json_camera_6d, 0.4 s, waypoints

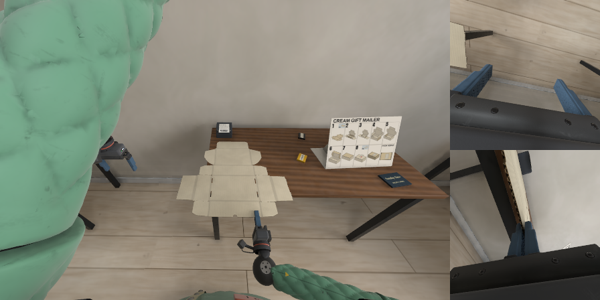R 148 301 705, 1 -66 75, 0 -75 -66, 2. L -456 78 656, 0 75 66, -100 0 0, 110. Base. Head 0 41. Camera 697, 0 -75 -66
{"right": {"position": [0.148, 0.301, 0.705], "rotation": [-1.000, -0.006, 0.008, -0.001, -0.750, -0.662], "gripper": 0.002}, "left": {"position": [-0.456, 0.078, 0.656], "rotation": [0.000, 0.663, -0.748, -1.000, 0.000, 0.000], "gripper": 0.110}, "base": [0.000, 0.000, 0.000], "head": [0.000, 0.721]}

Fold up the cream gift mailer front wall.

{"right": {"position": [0.149, 0.295, 0.701], "rotation": [-1.000, -0.003, 0.003, 0.000, -0.810, -0.587], "gripper": 0.000}, "left": {"position": [-0.456, 0.078, 0.655], "rotation": [0.000, 0.663, -0.748, -1.000, 0.000, -0.001], "gripper": 0.110}, "base": [0.000, 0.000, 0.000], "head": [0.000, 0.721]}
